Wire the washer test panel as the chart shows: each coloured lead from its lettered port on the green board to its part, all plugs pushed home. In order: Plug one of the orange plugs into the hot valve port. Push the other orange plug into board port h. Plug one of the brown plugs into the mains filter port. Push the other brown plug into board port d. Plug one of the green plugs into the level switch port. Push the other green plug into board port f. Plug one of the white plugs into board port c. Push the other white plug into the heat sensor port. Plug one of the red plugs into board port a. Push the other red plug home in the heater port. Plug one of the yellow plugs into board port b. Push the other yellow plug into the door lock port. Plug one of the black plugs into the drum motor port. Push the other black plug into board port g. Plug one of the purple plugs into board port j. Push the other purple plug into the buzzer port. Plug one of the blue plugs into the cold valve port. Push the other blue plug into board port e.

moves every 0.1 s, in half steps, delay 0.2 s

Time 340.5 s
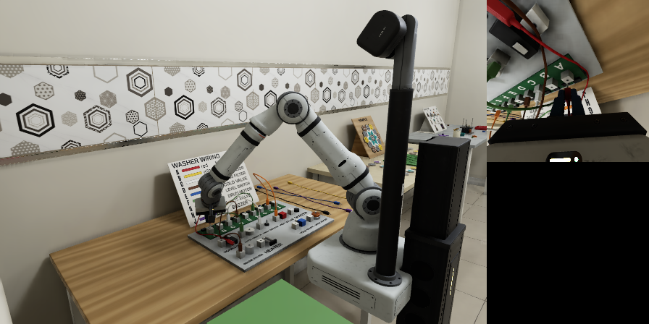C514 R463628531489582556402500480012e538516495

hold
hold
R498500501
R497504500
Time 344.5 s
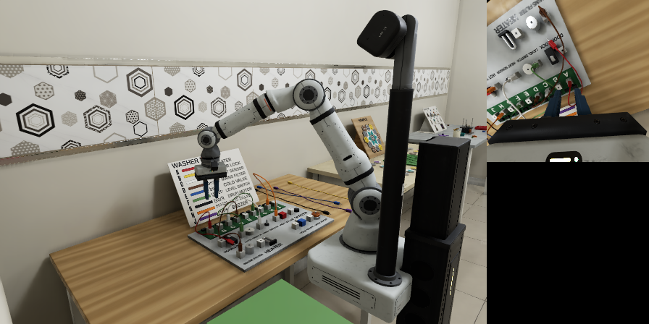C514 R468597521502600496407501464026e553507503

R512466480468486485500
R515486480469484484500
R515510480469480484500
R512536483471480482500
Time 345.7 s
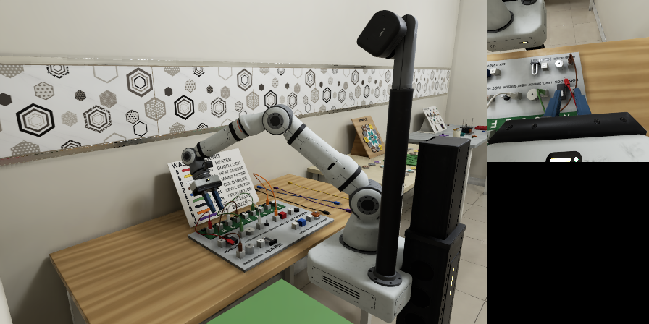C514 R475615513550570450428501430026e527532516

R509558488479482476500
R505538493488490484500
R503514498
hold
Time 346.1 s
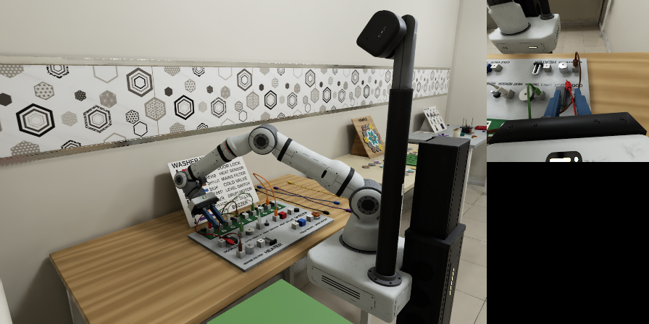C514 R476625512564556448436501423026e517548518

hold
R513504490512494506500
R527508479523488513500
R533508471529486518500
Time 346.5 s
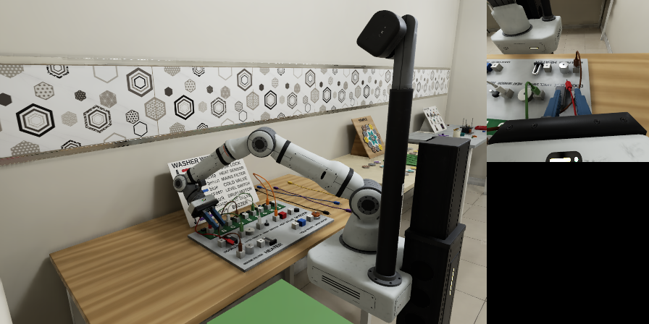C514 R477626511564558450437503422026e517546517

R531512475529488518500
R527512479530488512500
R523510477530490509500
R514512479531496501500
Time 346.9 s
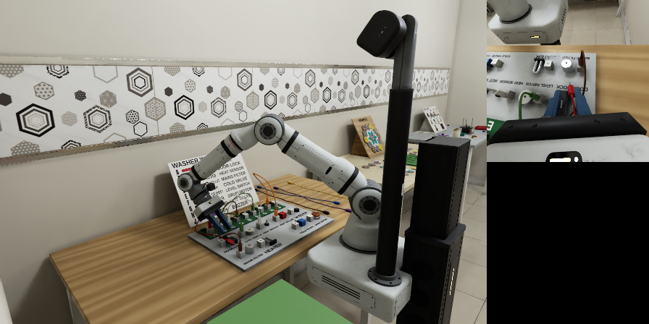C514 R484628505560575473444515418026e524533508

R508514484532502492500
R502516486534504488500
R502514486531504488500
R503508490519502492500
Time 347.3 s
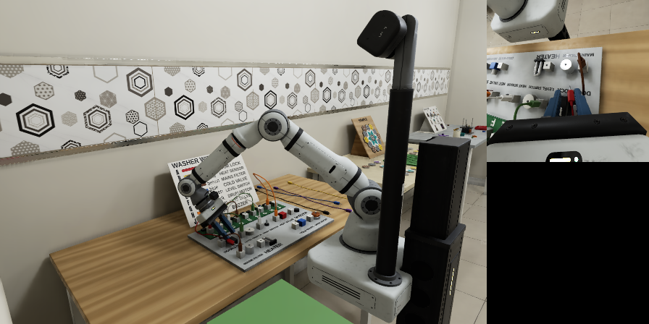C514 R485631502563577488445533423026e524531501

R500504497508500497500
hold
hold
hold
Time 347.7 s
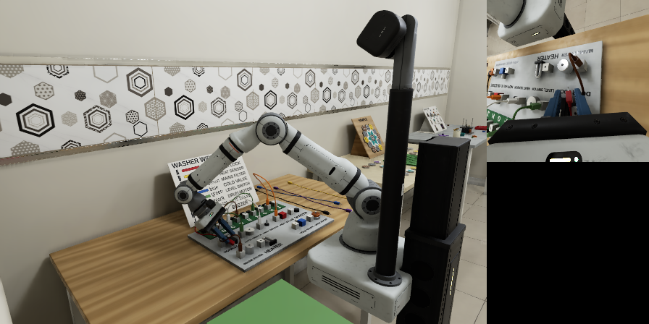C514 R486632501566575494446542427026e522533498

hold
hold
hold
hold
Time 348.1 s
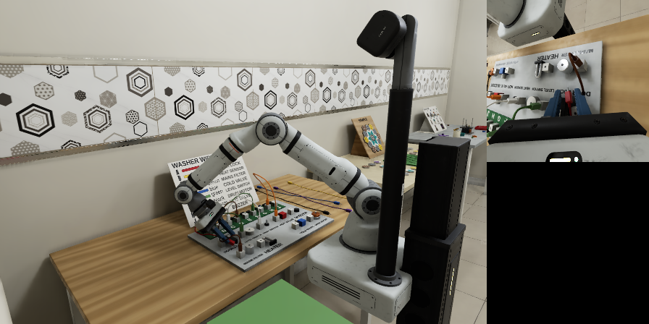C514 R486632501566575494446542427026e522533498

hold
hold
R501510504502500496500
R503522508502498493500
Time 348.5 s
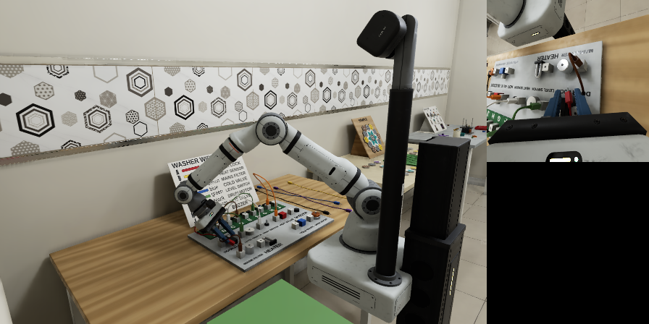C514 R486632501566575494446542427026e522533498

R503524510501498494500
R502518509
hold
R500504503
